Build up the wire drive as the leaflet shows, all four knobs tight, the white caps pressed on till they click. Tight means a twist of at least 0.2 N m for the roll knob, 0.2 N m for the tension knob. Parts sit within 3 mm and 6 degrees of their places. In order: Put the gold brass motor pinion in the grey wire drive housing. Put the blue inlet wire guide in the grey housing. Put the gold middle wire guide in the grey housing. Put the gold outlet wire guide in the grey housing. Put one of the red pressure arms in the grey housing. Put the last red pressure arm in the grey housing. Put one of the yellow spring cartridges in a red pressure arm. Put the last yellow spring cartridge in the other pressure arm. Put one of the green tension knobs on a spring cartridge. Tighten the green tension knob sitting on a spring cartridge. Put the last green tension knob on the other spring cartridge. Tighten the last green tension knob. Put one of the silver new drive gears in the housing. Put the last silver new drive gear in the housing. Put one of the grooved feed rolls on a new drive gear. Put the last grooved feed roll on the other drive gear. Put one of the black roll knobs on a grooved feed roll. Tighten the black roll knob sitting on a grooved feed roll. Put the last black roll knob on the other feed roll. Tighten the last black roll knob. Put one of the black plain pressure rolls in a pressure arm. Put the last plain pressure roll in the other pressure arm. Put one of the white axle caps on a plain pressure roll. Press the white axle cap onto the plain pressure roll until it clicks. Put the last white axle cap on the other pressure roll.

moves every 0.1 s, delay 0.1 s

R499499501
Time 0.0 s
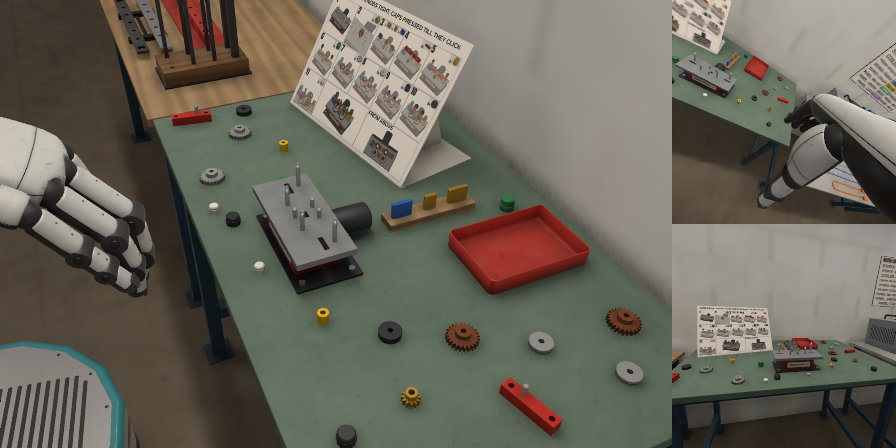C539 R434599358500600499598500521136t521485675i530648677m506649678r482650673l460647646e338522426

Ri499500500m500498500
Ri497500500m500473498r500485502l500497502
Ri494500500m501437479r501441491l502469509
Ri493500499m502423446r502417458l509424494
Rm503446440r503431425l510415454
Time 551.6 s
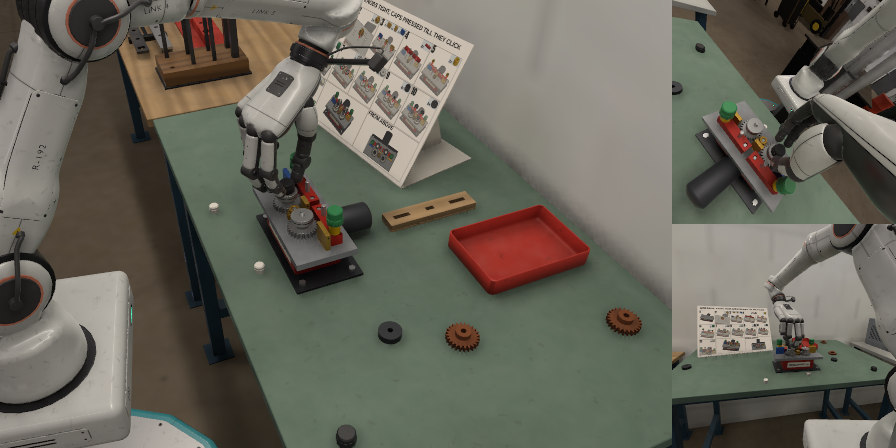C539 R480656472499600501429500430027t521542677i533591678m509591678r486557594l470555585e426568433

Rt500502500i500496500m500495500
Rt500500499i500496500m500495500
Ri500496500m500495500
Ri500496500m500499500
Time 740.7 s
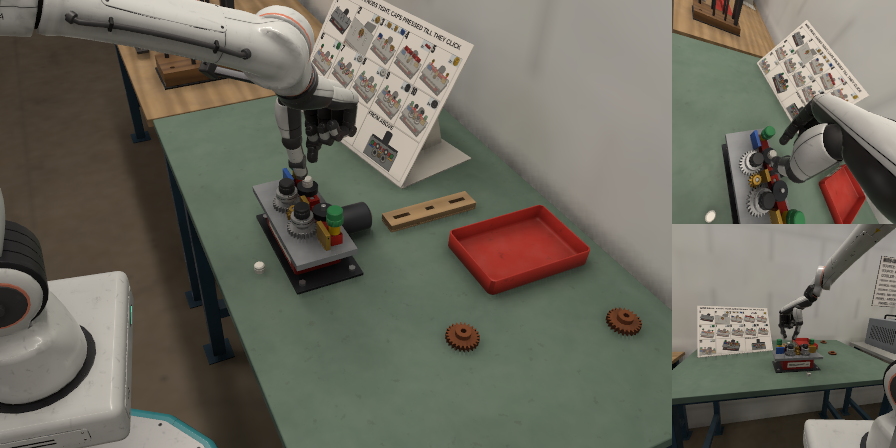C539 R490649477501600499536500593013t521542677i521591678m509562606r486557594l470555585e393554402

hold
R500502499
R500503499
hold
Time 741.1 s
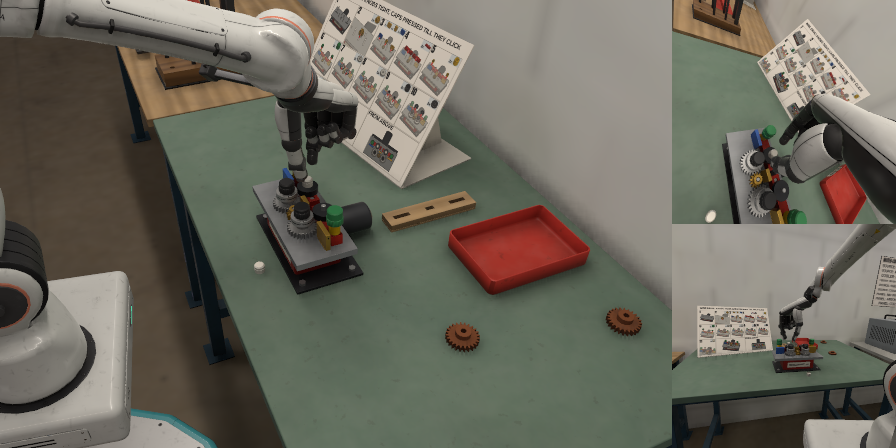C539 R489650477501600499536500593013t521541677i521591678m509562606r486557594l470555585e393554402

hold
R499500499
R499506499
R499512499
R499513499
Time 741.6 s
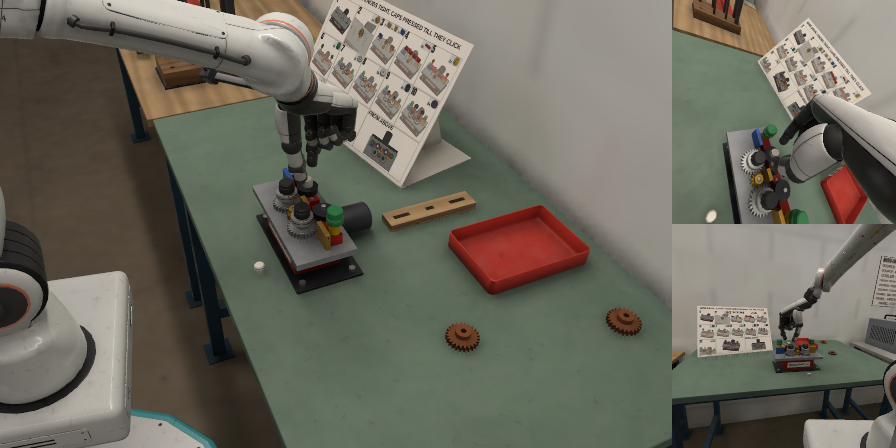C539 R489652477501600499536500593013t521541677i521591678m509562606r486557594l470555585e393554402

R499511499
R499506499
hold
hold
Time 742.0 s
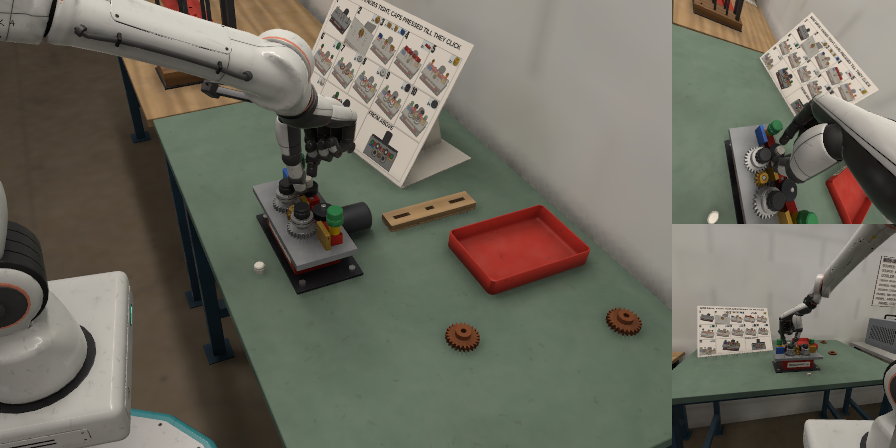C539 R489657477501600499536500593013t521541677i521591678m509562606r486557594l470555585e395554403

hold
Rt500503500i501496500
Rt500505500i501494500
Rt500505500i501493500
Rt500505500i500494500
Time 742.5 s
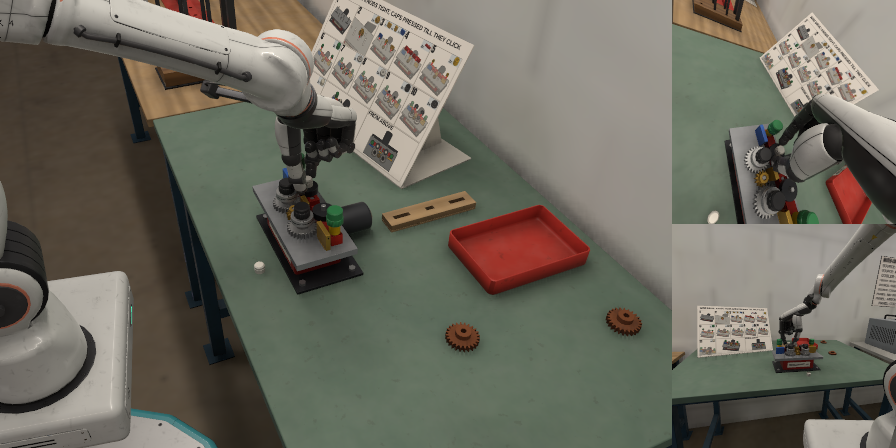C539 R489657477501600499536500593009t521544677i522587679m509562606r486557594l470555585e395554403

Rt500504500i500499499
Rt500504500
R500500499t500504500
Rt500501500i500497500r500500499
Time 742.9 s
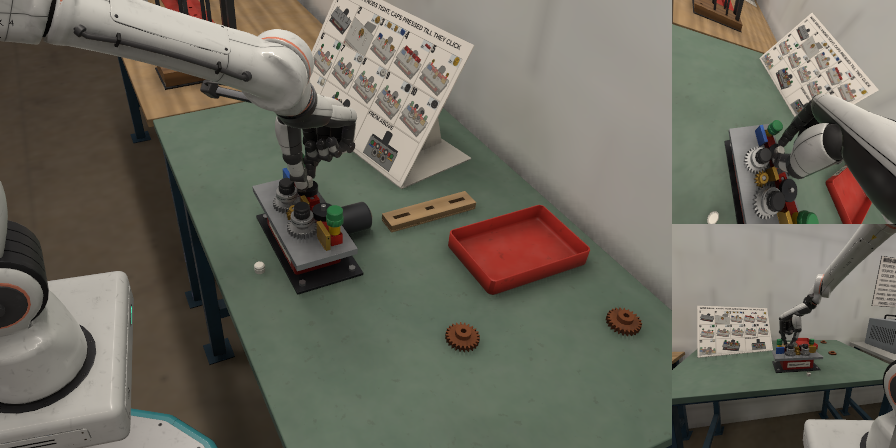C539 R489657477501600499536500593003t522549677i522586678m509562606r486557594l470555585e395554403

Rt500501499i500496499m500500497r500500497l500500498
Rm500500496r500500496l500501497
Rt500502499i501495499m500500496l500501497
Rm500500497r500501497l500500498
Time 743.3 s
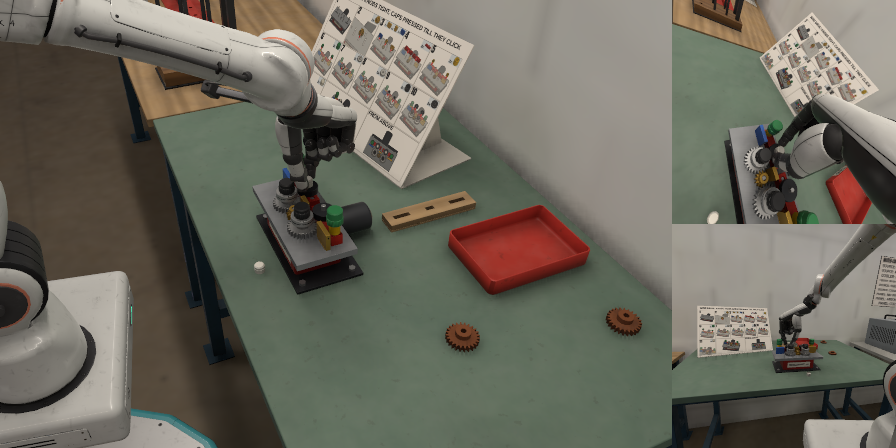C539 R489657477501600499536500593003t522549676i522585678m509562602r486557591l470556582e395554403

Rt500503500
hold
R499498499
R499497499
R500496499
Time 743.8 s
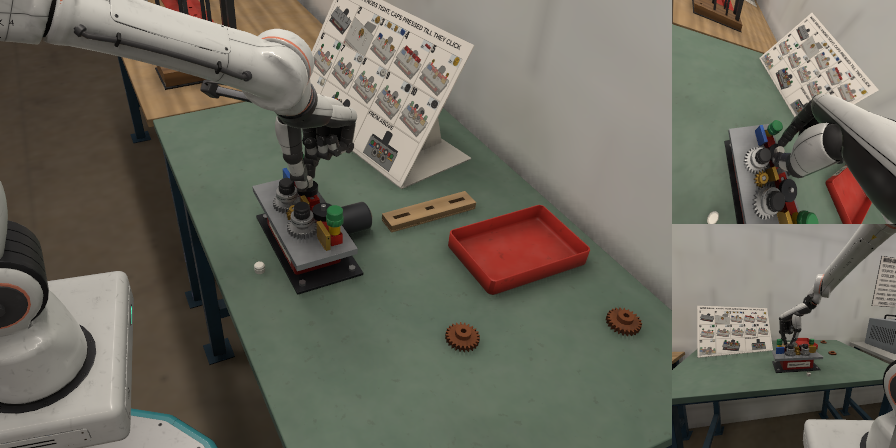C539 R489656477501600499536500593002t522549677i522584679m509562601r486558589l469556581e395554403

R500496500
hold
R499498499
hold
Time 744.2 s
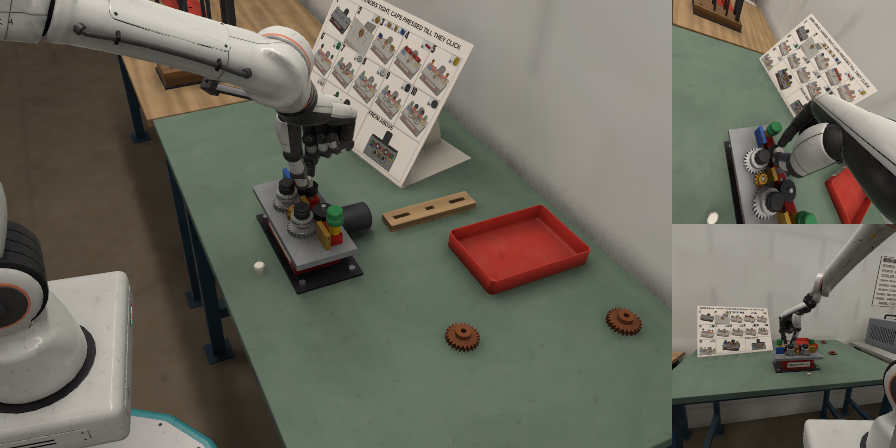C539 R489656477501600499536500593002t522550677i523584678m509562601r486558589l469556581e395554403

hold
R500499499i500498499m500500499l501500499
Rt500501500i500499500l500500499
Rt500499500i500501500m500500501l500500501
Rt500498500i500502500m500500501l500500501
Rt500497500i500502500
Rt500497500i500503500
Rt500497500i499504500
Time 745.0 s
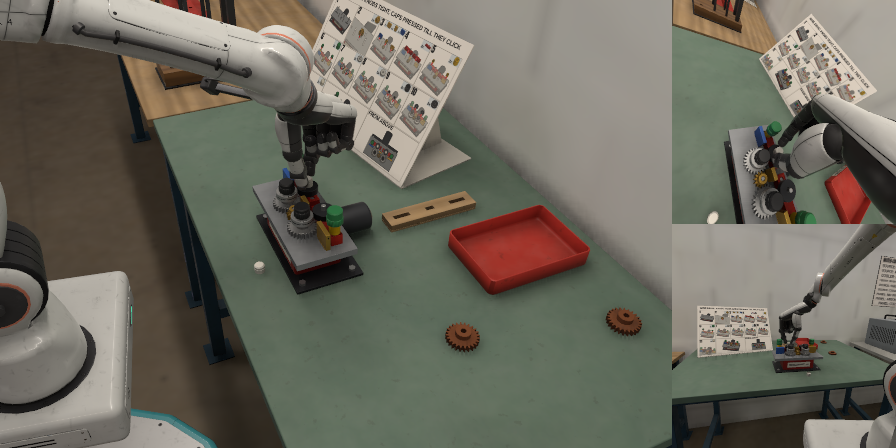C539 R489655477501600499536500593005t521548677i523585678m509562601r486558589l469556581e394554403

Ri499503500m500500502r500500502l500500501
Ri499501500m500500503r500500503l501500502
Rl501500502
Rm499500502r500500503l501500502
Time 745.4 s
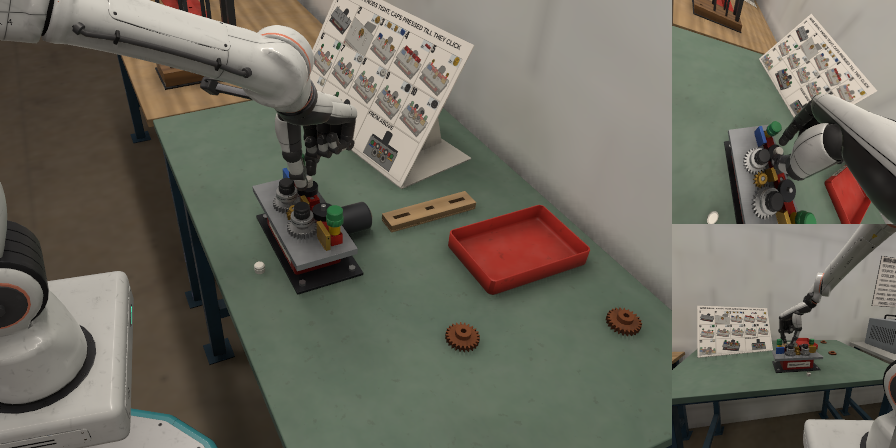C539 R489655477501600499536500593008t521546677i522588678m509562603r486558591l469556583e394554403

R500501499r500499502
R500502499
R500503499m500500501
R499502499
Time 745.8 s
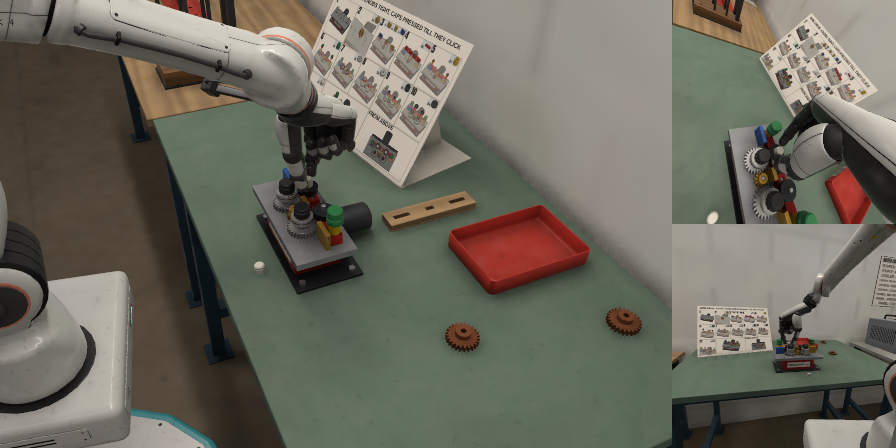C539 R489656477501600499536500593008t521545677i522588678m509562605r486557593l470556584e395554403

R499501499
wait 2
Rt500506500i501494500
hold
Rt500506500i501494500
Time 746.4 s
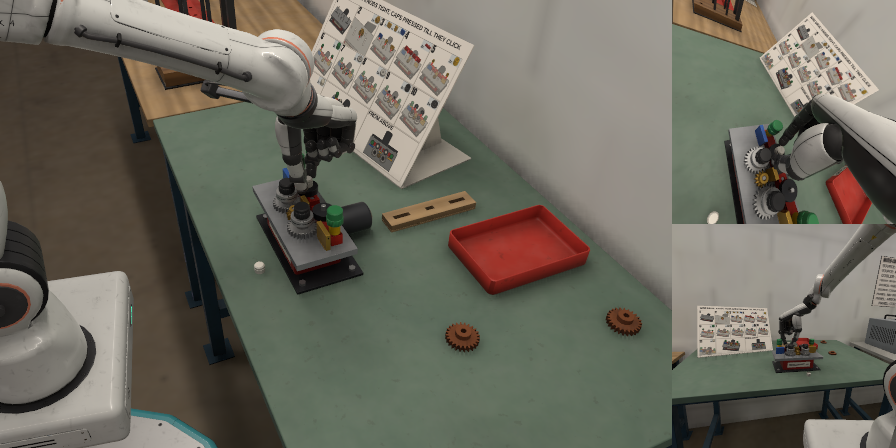C539 R489657477501600499536500593006t521547677i522587678m509562605r486557593l470556584e395554403

Rt500502499i500497499
Rt501506498i501493498m500500498r500500498l500500499
Rt501507497i501492497m500499495r500500496l501500496
Rt500508498r500500496
Rm500500495r500500496l501501496
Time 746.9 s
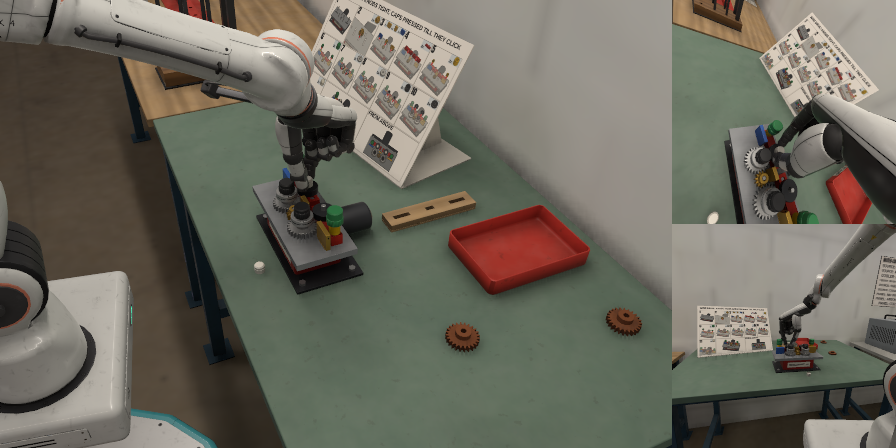C539 R489657477501600499536500593002t522550677i523584678m509562602r486557591l470556582e395554403

Rm500500495r500500496l501501496
Rr500500496
Rt501507498m500500496r500501496l500501497
Rm500500496r499501497l500501497
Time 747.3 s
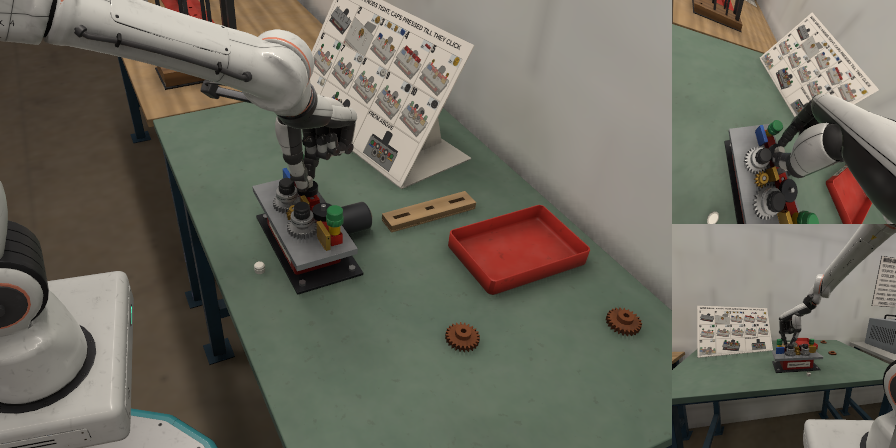C539 R489657477501600499536500593001t521550677i523584678m509562597r487557586l470557577e395554403

hold
Rm500501497r499502498l500501498
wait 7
R500498500
R500497500
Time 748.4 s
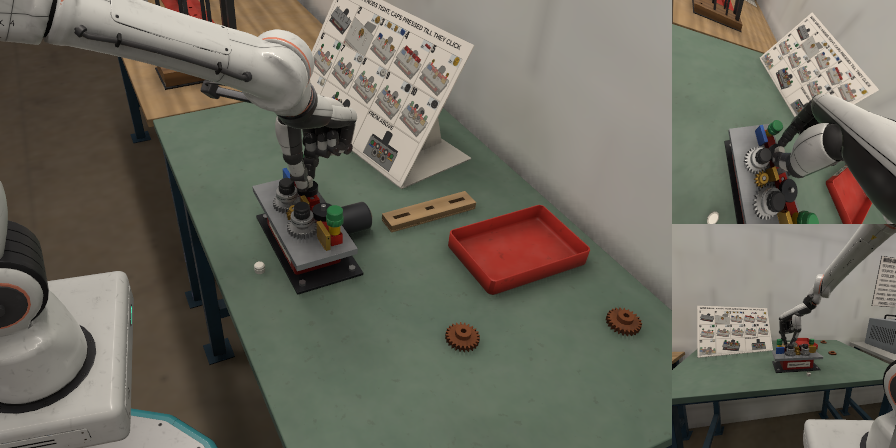C539 R489657477501600499536500593002t521550677i523584678m509563592r486559582l469559574e395554403

R500496500
hold
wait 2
R500498499t500504499i500497499
R500499499t500501500i500501500
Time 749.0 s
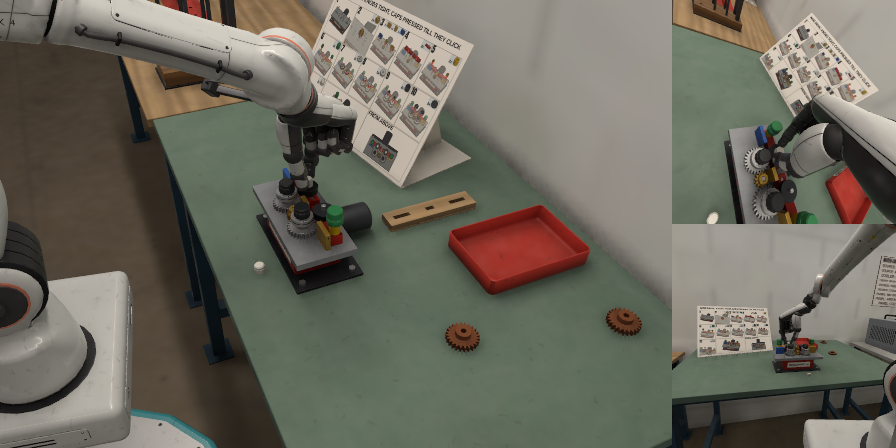C539 R489656477501600499536500593003t521549677i523583678m509563592r486559582l469559574e395554403

Rt500499500
Rt500499500i500502500
Rt500498500i500502500
Rt500497500i499503500
Rt500494500i499506500m500498504r500499503l500499502
Rm500499507l500499505
Rm500500506r500498509l500498504
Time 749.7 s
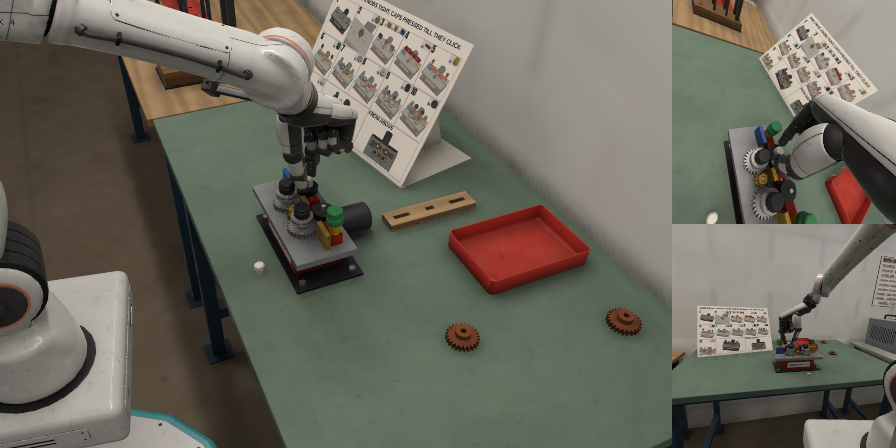C539 R489656477501600499536500593009t521544677i522588678m509563593r486559583l469558574e395554403

R500499499t500500499m500501506r500499507l500499503
R500492499t500499500i499501500m500501505r500499506l500500502
R500484499t500499500r500500503l501500502
R499474499500503500500t500499500m499500503r500500502l501500502
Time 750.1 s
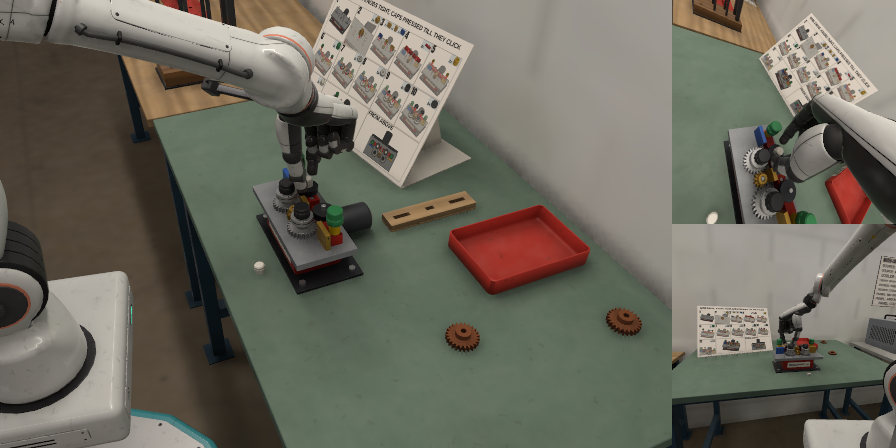C539 R489655477501600499536500593014t521542677i522592678m509562602r486557591l469557579e395554403

R498470497500507500500l501500502
R498478495500511500500m500499502r500500501l500500502
R499489493500515500500l500500502
R499496493500516500500m500500501
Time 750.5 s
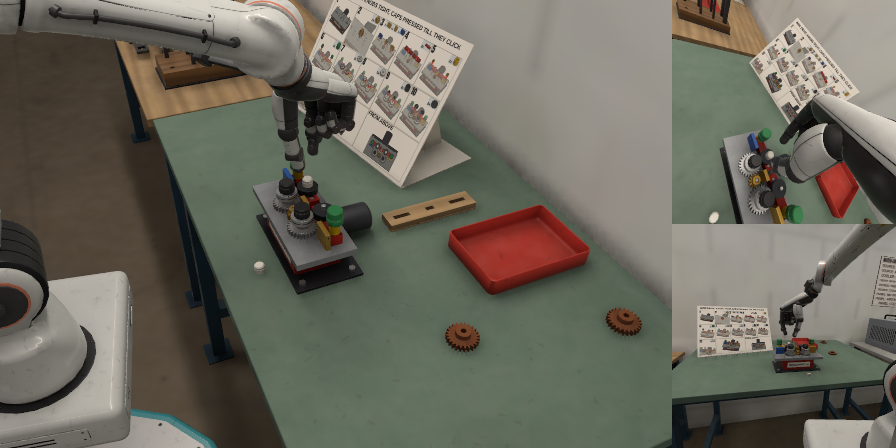C539 R489644476501600499545500589015t521541677i521593678m509562604r486557593l469557582e388554400

R499497493500516500500l501499502
R499498493499517500500
R500498492499517500500
R499498492500516499500
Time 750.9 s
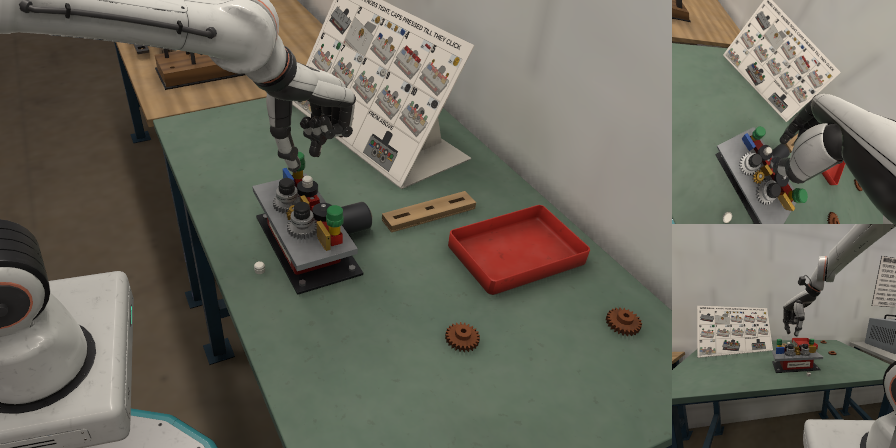C539 R489643473500600499567500574015t521541677i521593678m509562605r486557594l470556584e382555397

R499497493500516499500
R498497493499517500500
R499497494499517500500
R499497493499517499500
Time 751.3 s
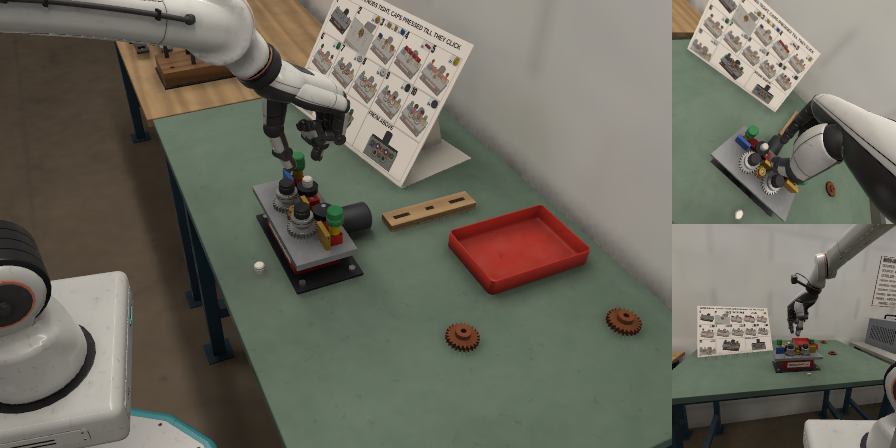C539 R489642470500600499584500555015t521541677i521593678m509562605r486557594l470556584e378555393

R499497493499517499500
R499497493499516500500
R500498493499516500500
R500498493499517500500
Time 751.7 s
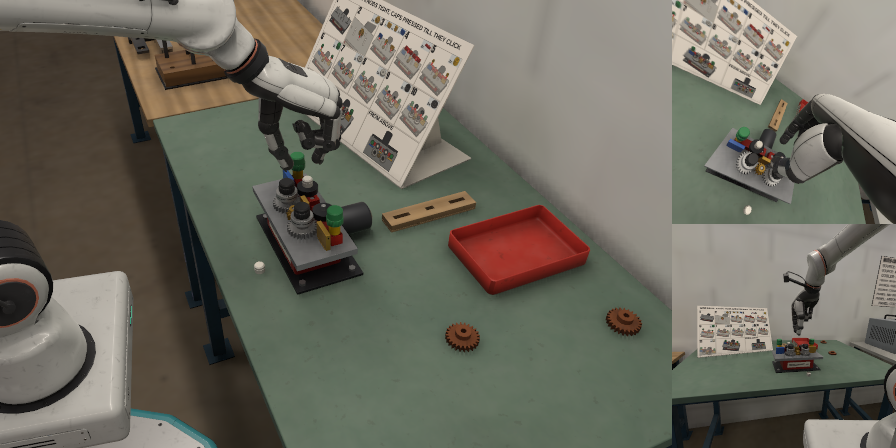C539 R489641467500600499595500532015t521541677i521593678m509562605r486557594l470556584e377556391

R498498493499517500500
R497499492499517500500
R495500492499516501500
R493502493499516501500
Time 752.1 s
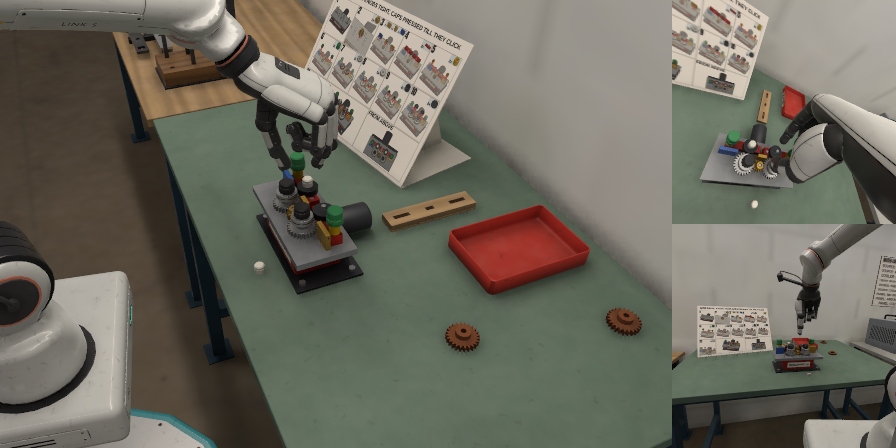C539 R488640464501600500600499506015t521541677i521593678m509562605r486557594l470556584e377556390

R491503492499517500500
R490503492499517500500
R490503492499517501500
R490503492499516501500
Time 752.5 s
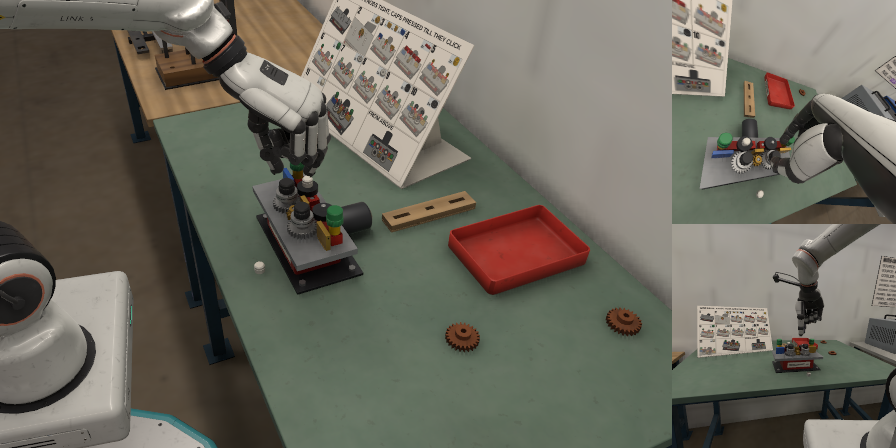C539 R485641461501600500598499480015t521541677i521593678m509562605r486557594l470556584e379556389

R490503492499516501500
R490503492499517502500
R490504492499517502500
R490504492499517501500
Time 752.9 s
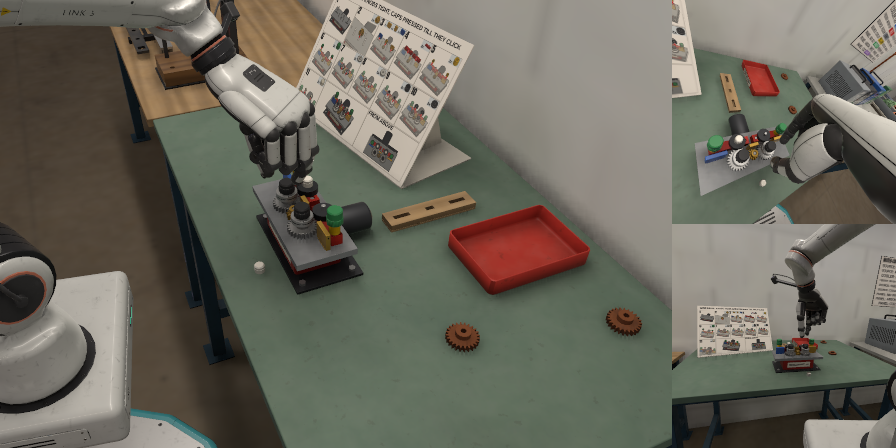C539 R481642457501600500590500456015t521541677i521593678m509562605r486557594l470556584e381555390

R490504492498517501500
R490504492499517502500
R490504493499517502500
R490503492499516501500
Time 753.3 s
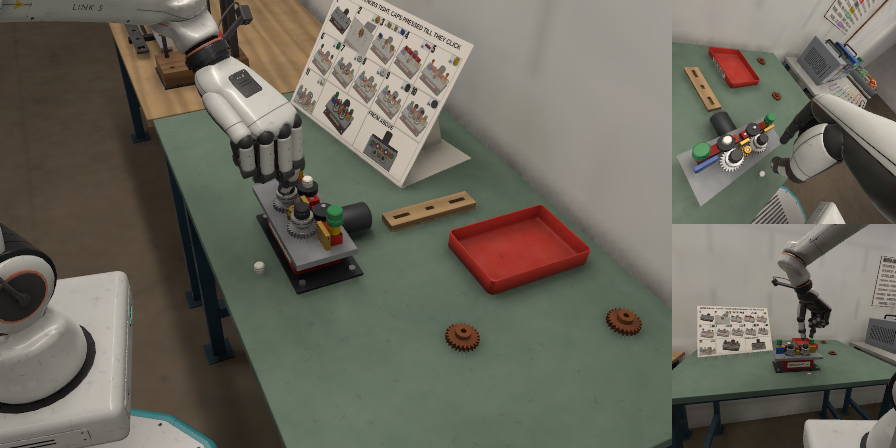C539 R476643454500600500576500434015t521541677i521593678m509562605r486557594l470556584e384555393

R491504492499516501500
R490512491500517502500
R490521492500517502500
R492535494499513501500
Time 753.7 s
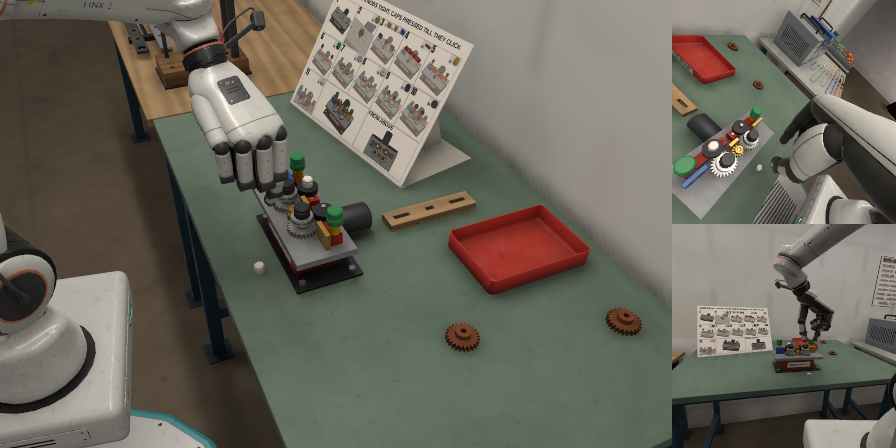C539 R472646451500600500557500418015t521541677i521593678m509562605r486557594l470556584e387554396

R495545497499509501500
R496546499500507501500
R497537499500506500500
R498525498500504500500
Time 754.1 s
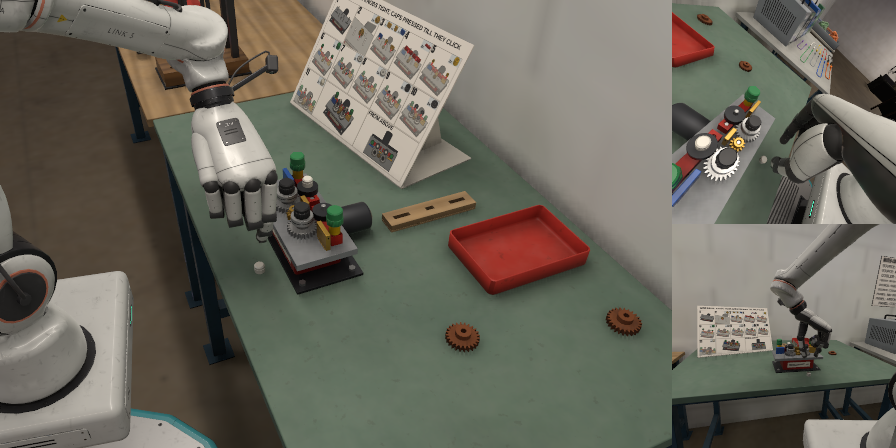C539 R469663449499600499542500409015t521541677i521593678m509562605r486557594l470556584e393554404

R499516498501502501500
R499507498
hold
R499499499500500500500
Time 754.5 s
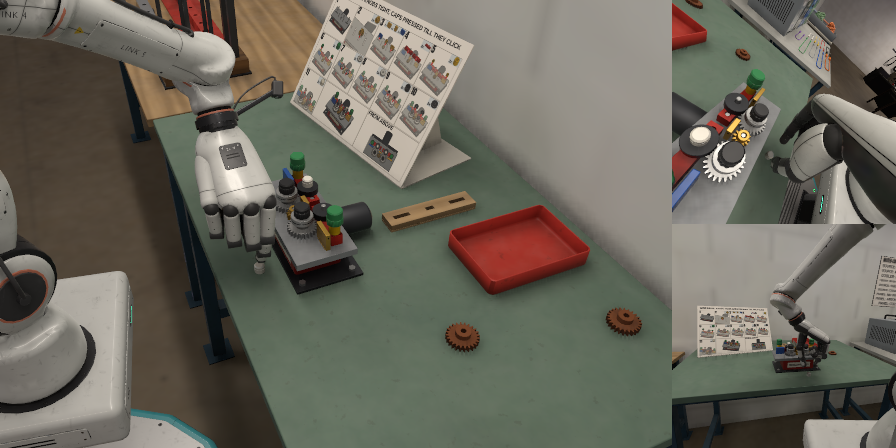C539 R469672449498600499538500408015t521541677i521593678m509562605r486557594l470556584e396555408

hold
R500500500
R500504500
R500510499
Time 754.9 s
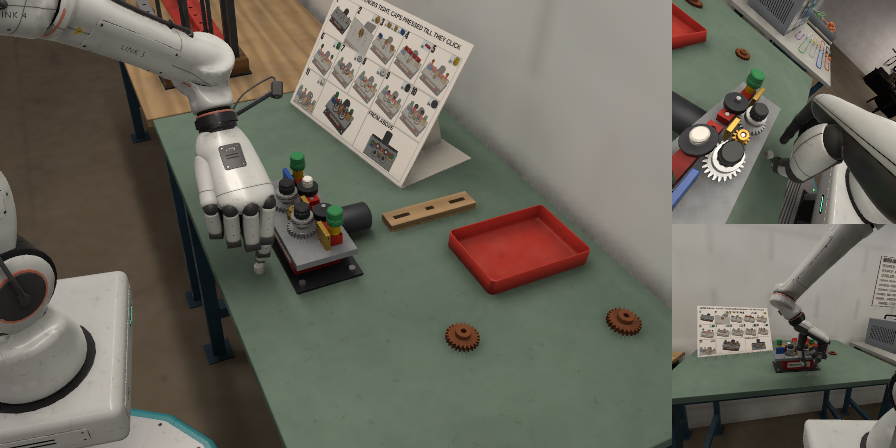C539 R469672449498600499538500408015t521541677i521593678m509562605r486557594l470556584e396555408

R500517498
R501520498
R501517499
R501510499
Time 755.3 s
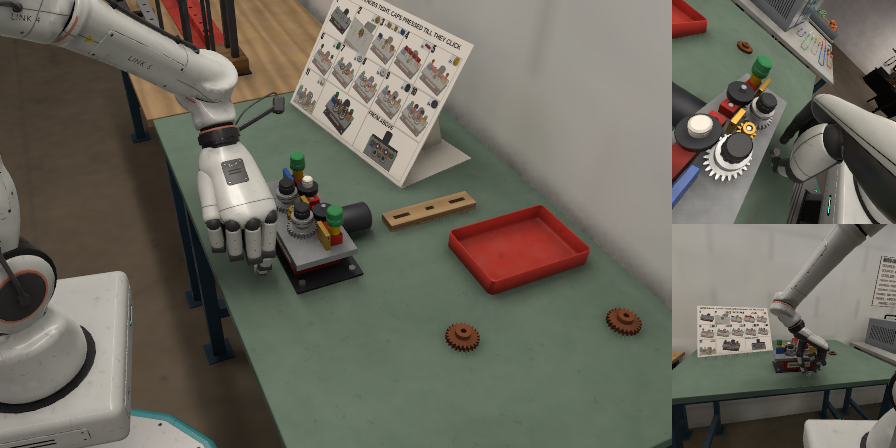C539 R469680449498600499538500408015t521541677i521593678m509562605r486557594l470556584e399555412

R500504499
hold
hold
hold
hold
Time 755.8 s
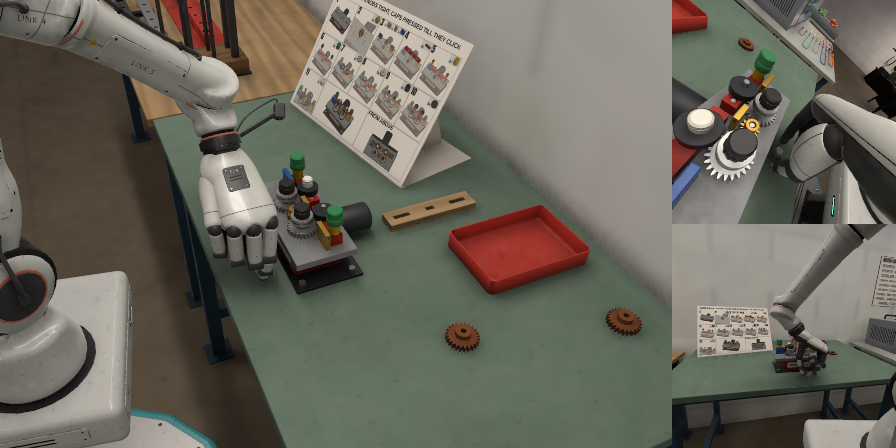C539 R469681449498600499538500408015t521541677i521593678m509562605r486557594l470556584e400556413

R500501499t500501500i500498500
R500502499
hold
R500500499
hold
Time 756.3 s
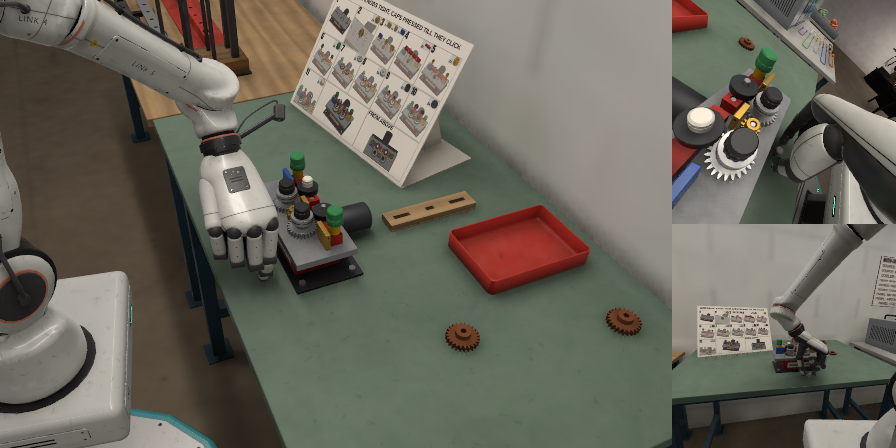C539 R469682449498600499539500408013t521542677i521591678m509562605r486557594l470556584e400556413

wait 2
Rt500503500i500496500
Rt500505500i501494500
Rt500505500i501494500
Rt500505500i501493500
Rt500504500i501494500
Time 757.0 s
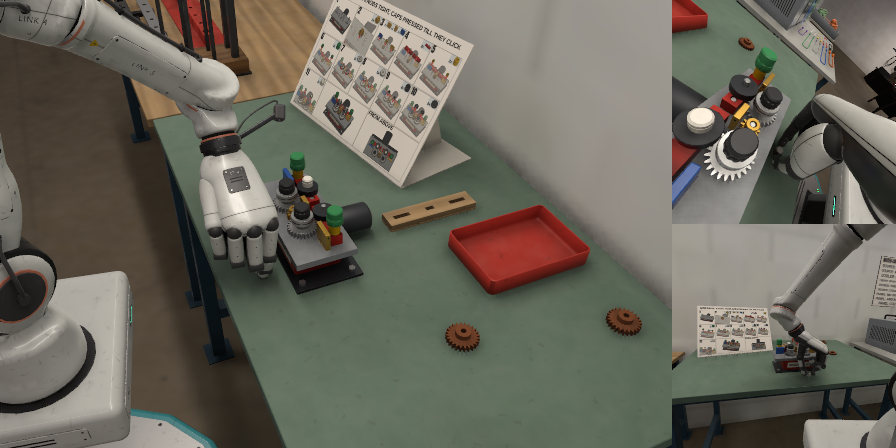C539 R469682449498600499538500408006t522547677i522585679m509562605r486557594l470556584e400556413

Rt500501500i500496500
Rt500504499i500495498m500500499r500500499
Rt501508497i501491496m500500496r500500496l500501497
Rt501512496i502489496m500499495l501500496
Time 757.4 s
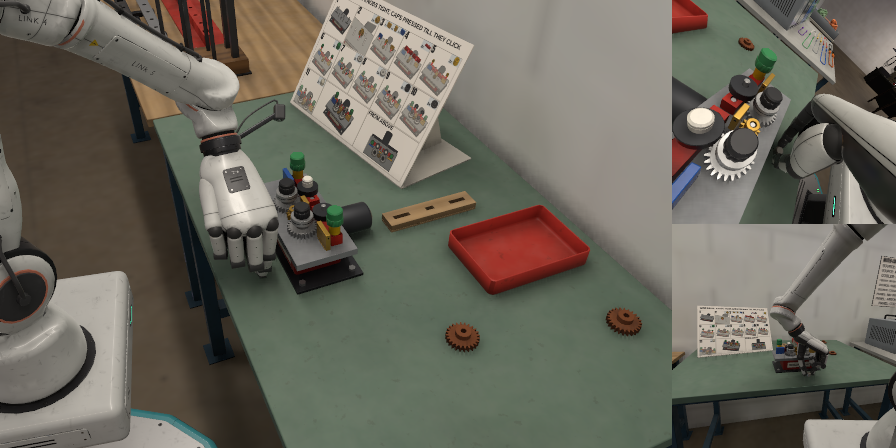C539 R469682449498600499538500408003t521547677i522582679m509562605r486557593l470556584e400556413

Rm500500495r500500496l501501496
Rt501512497m500500495r500500496l501501496
Rm500500496r500500496
Rm500500496r500501496l500501497
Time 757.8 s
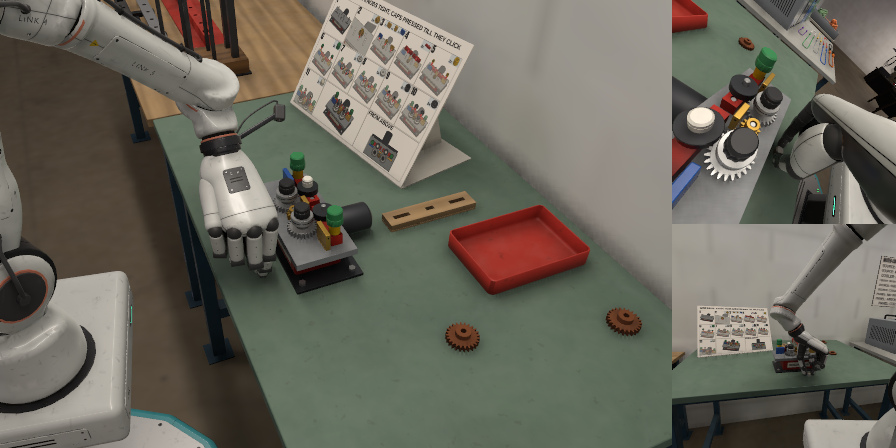C539 R469682449498600499538500408002t521548676i523582678m509562598r486557588l470557579e400556413

Rm500500496r500501496l500501497
hold
Rm500500496r500501496l500501497
hold
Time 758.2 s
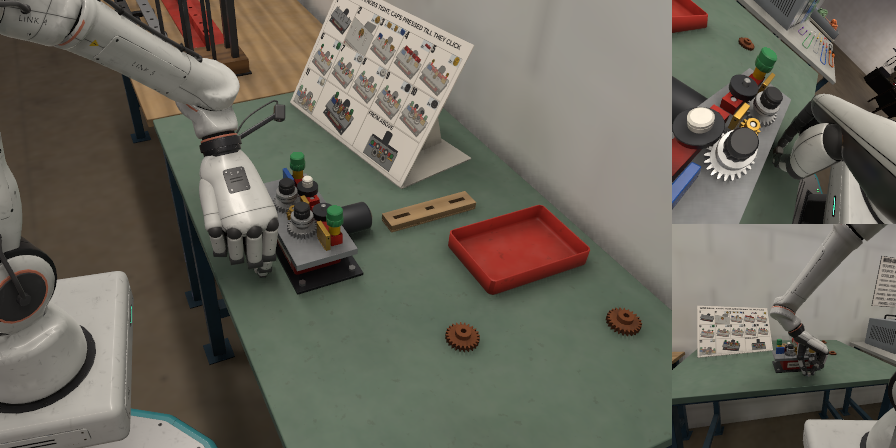C539 R469682449498600499538500408002t521549676i523582678m509562594r486558583l470558575e400556413

Rm500501496r500501497l500501497
Rr499502498
hold
hold
Rt502511497m500501499r500502499
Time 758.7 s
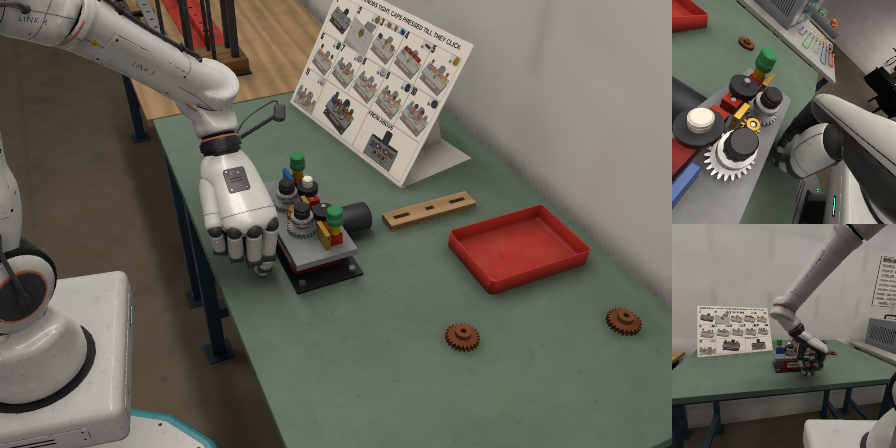C539 R469682449498600499538500408003t521549676i523582678m509563590r486560580l469559572e400556413

R500499499
R500497500
R500496500
R500495499
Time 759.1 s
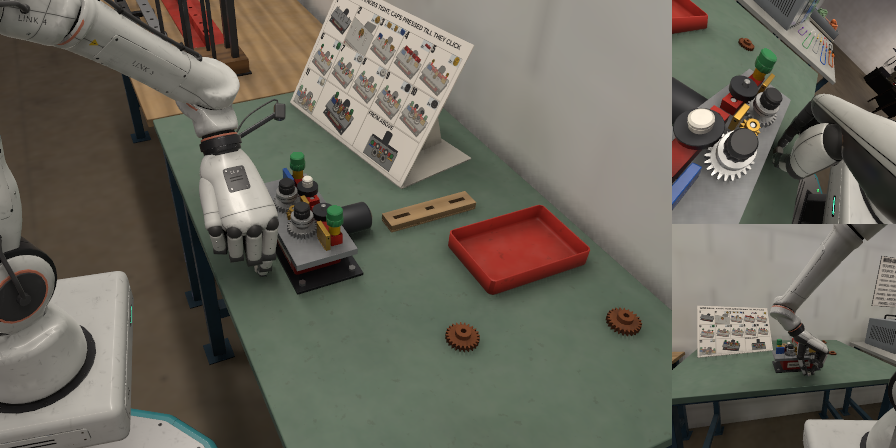C539 R469681449498600499538500408003t521549676i523582678m509565589r486561579l469559572e400556413

R501494499
R501494499
hold
hold
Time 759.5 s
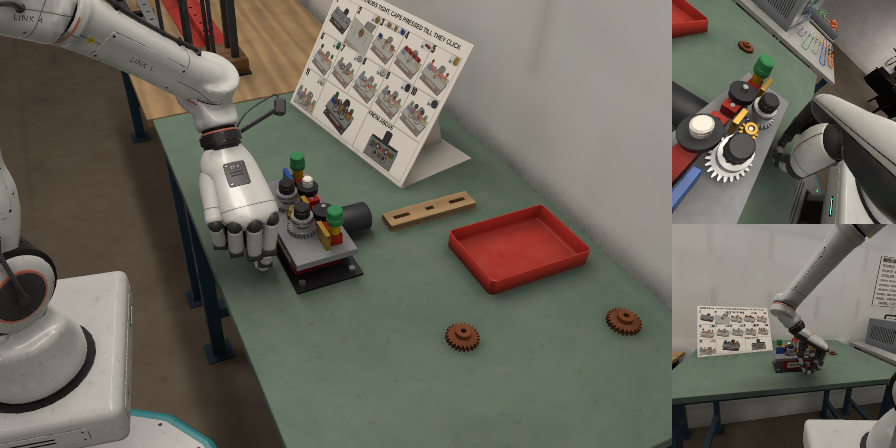C539 R470679449498600500539500408003t521549676i523582678m509565589r486561579l469559572e399555412

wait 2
R500495499500499500500
R500490499500498500500
R500483499500496500500
R500478499500495500500
